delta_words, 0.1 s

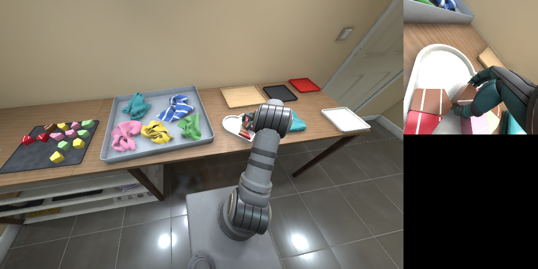R 280 633 579, -3 100 -1, -29 0 96, 50, tips 12 6 105, 17 69 106, 3 69 106. Base. Head -10 52. Camera 677, 0 79 62, 100 0 0

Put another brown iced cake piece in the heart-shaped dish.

R right 1 down 6 away 1 tipaway 0 close 15t501506500i500496500m500499500 B500500500
